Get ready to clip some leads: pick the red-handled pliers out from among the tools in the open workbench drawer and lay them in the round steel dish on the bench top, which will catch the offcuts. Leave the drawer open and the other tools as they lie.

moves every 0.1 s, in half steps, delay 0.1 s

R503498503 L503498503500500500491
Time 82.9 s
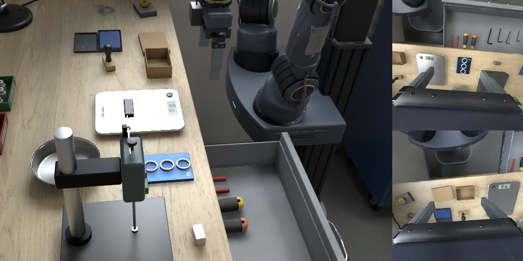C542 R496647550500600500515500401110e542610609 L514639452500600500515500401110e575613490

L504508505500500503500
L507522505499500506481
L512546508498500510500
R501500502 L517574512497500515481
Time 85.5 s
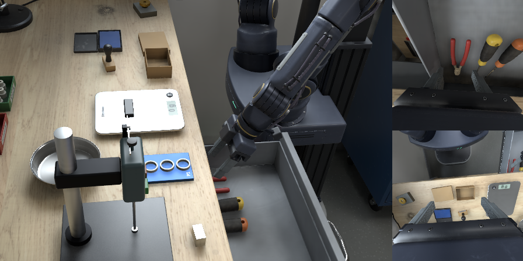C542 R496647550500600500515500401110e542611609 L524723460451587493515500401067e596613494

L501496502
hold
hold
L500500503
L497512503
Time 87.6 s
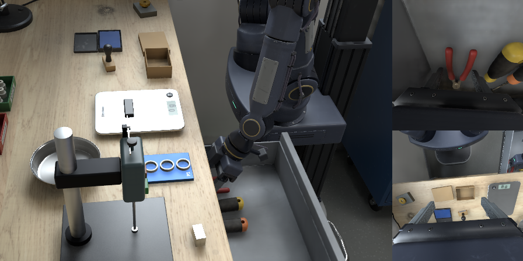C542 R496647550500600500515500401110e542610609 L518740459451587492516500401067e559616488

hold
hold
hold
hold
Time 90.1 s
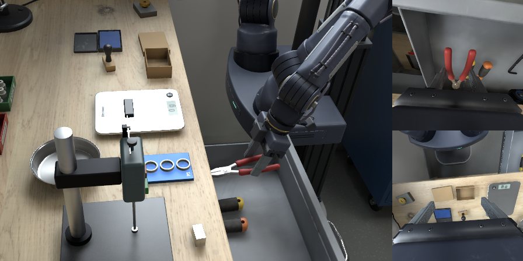C542 R496647550500600500515500401110e542611609 L547717456467594495518501402053e613616502

hold
hold
L500498503
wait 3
L507484502
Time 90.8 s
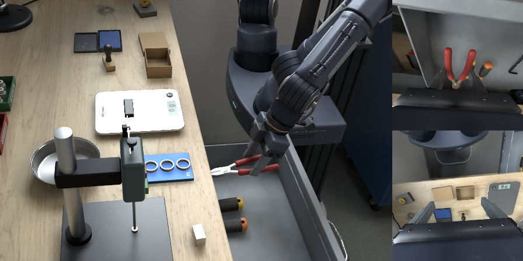C542 R496647550500600500515500401110e542611609 L546717456467594495518501402053e613616502

L514464501498498501500
L520436499498496501500
L520414499499494498500
L503402497499494498500
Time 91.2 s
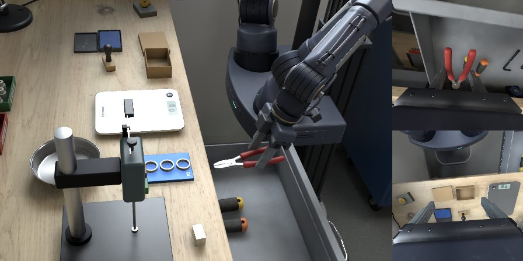C542 R496647550500600500515500401110e542611609 L549705456467594493521501402053e621618509

L481398493500494500500
L453408487500494500500
L430420485500494500500
L415440485
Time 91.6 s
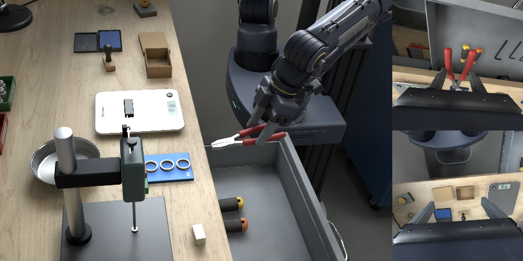C542 R496647550500600500515500401110e542611609 L541686453468594492525500403053e618617508

L405454483498496501500
L399466482498496501500
L399474482500496500500
L397480482500496500500
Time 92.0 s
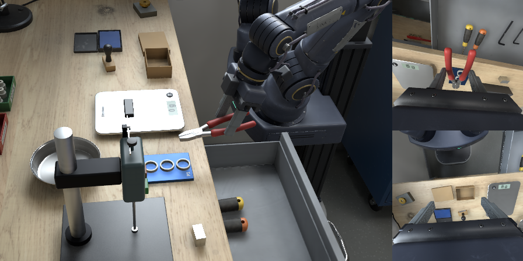C542 R496647550500600500515500401110e542611609 L520679449469595491528500404053e602613499

L397484482499496498500
L395488483499496498500
L395490483500496500500
L399490482500496500500
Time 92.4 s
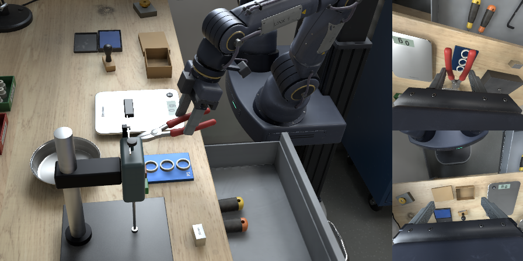C542 R495647550500600500515500401110e542611609 L497677444471595491531500405053e581612491

L399490482499496498500
L398494484499496498500
L395496483502498499500
L398496484502498499500
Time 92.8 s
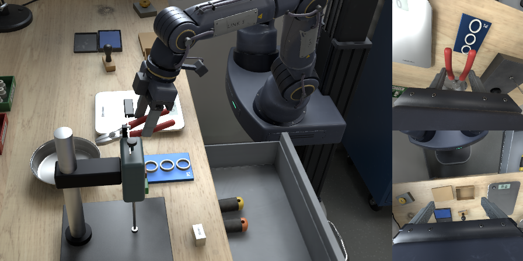C542 R495647550500600500515500401110e542610609 L475676440473596491533500406053e559617486

L399498482499496498500
L404506481499496498500
L411514483
L440522490500498500500
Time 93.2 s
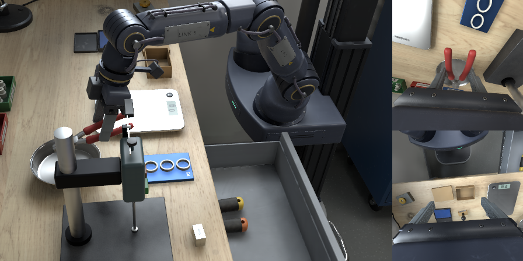C542 R495647550500600500515500401110e542610609 L454678436475597491535500406053e536631482

L471524496
L493514498
hold
hold
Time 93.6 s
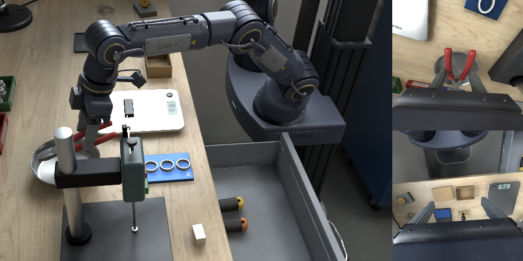C542 R496647550500600500515500401110e542610609 L451682435475596491536500407053e532635481

hold
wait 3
L503494503
hold
hold
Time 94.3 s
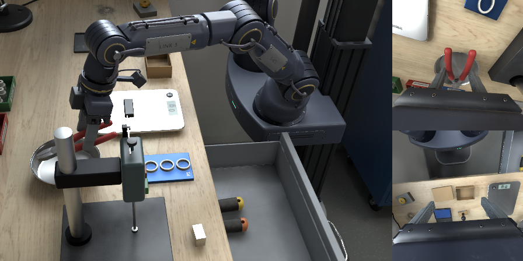C542 R496647550500600500515500401110e542610609 L451682435475596491536500407053e532634481

hold
L503506503
L503518503
L503530503
L503536503
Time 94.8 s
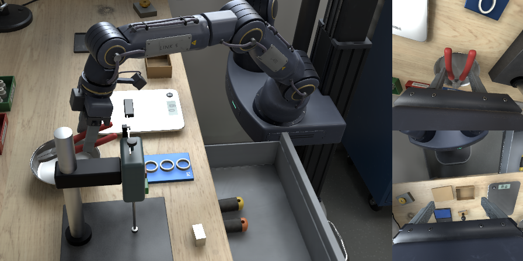C542 R496647550500600500515500401110e542610609 L451685435475596490536500407053e533634481

L504530502
L503522500
L501514502
L501514504498500501516
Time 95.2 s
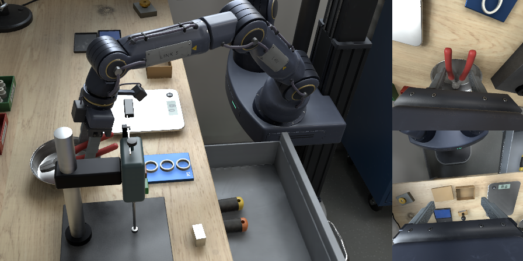C542 R496647550500600500515500401110e542610609 L451691435475596490536500407053e533634481

hold
hold
hold
hold
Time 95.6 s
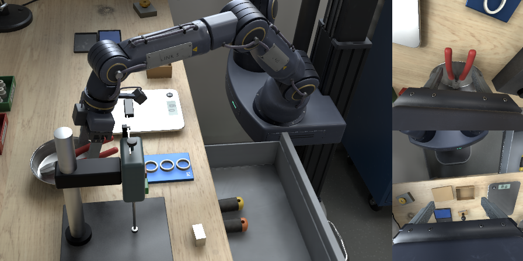C542 R496647550500600500515500401110e542610609 L451693435475596490536500407069e533633481

hold
L505484503
L509464505
L518434509
L526412515500500500530
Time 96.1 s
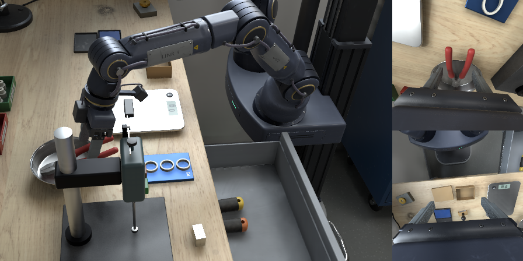C542 R496647550500600500515500401110e542610609 L452688436475596490536500407069e535632482

L535398520
L538400523500500500540
L532424520502500499540
L522452513502500499540
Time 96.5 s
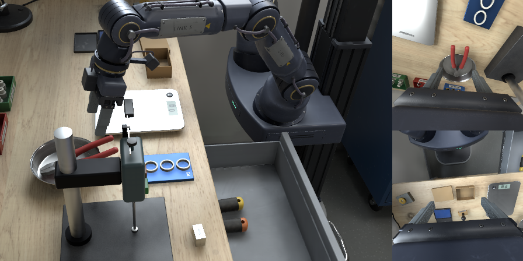C542 R496647550500600500515500401110e542610609 L458668439474596490536500407074e540626484

L512478508500500500529
hold
hold
L501498502
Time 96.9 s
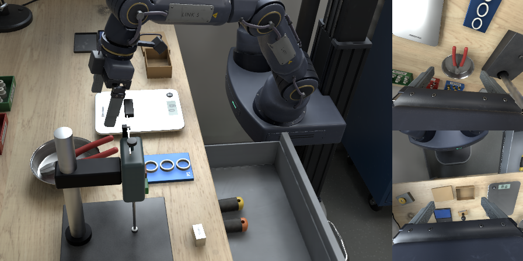C542 R496647550500600500515500401110e542611609 L460664441475596490536500407110e541625485

hold
hold
hold
hold
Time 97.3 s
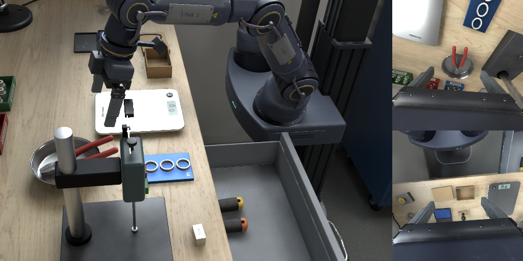C542 R496647550500600500515500401110e542610609 L460664440475596490536500407110e541625485

hold
hold
hold
hold
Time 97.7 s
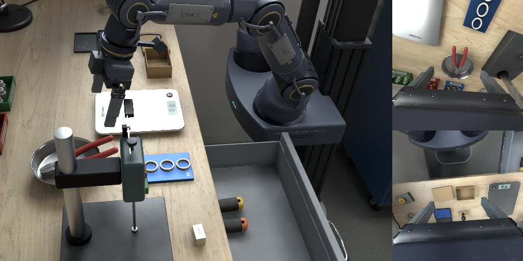C542 R496647550500600500515500401110e542610609 L460664440475596490536500407110e541625485

done
